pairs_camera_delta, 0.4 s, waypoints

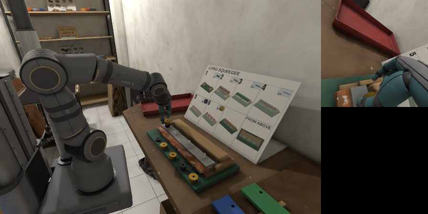R 24 51 747, 5 91 40, 39 -39 83, 26, tips 15 13 104, 13 67 105, 5 36 62. Base. Camera 1280, -5 -91 -40

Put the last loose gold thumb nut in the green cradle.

position x=+5 y=+5 z=-18 rotation rx=-0.1 ry=-0.1 rz=+0.1 grip=+1 thumb thumb_x=-3 thumb_y=-1 thumb_z=+0 index index_x=+0 index_y=+0 index_z=+0 middle middle_x=+0 middle_y=+0 middle_z=+0 | base forward=+0 left=+0 turn_left=+0.0
